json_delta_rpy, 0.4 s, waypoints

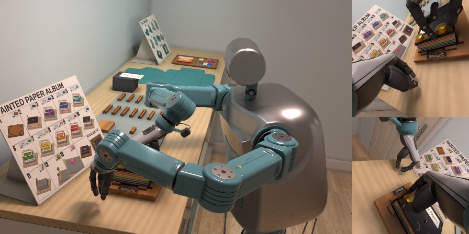R 493 117 87, 2 2 -100, 100 4 2, 19, tips 14 21 124, 15 67 127, 6 43 74. L 614 198 48, 0 0 -100, -36 93 -1, 10, tips 15 -34 125, 21 -59 125, 4 -59 125. Base. Camera 641 1315 717, -18 -92 -35, -98 16 9

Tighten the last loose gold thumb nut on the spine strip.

{"right": {"position": {"x": 0.3, "y": -0.6, "z": -1.9}, "grip": 0.02, "thumb": {"thumb_x": 1.6, "thumb_y": 0.1, "thumb_z": 0.0}, "index": {"index_x": 0.9, "index_y": -15.7, "index_z": -1.9}, "middle": {"middle_x": 0.0, "middle_y": 0.1, "middle_z": 0.5}}, "left": {"position": {"x": -0.1, "y": -0.3, "z": 0.2}, "thumb": {"thumb_x": 0.0, "thumb_y": 0.6, "thumb_z": -0.3}, "index": {"index_x": 0.0, "index_y": -0.1, "index_z": 0.0}, "middle": {"middle_x": 0.0, "middle_y": -0.2, "middle_z": 0.1}}}
